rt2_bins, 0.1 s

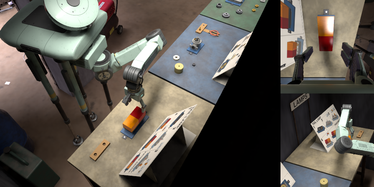R 511 -174 152, 0 0 -100, -97 23 0, 85. Base. Camera 827 -793 1180, -25 55 -80, 93 37 -4

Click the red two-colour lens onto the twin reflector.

0 128 137 131 128 128 128 74 128 128 128
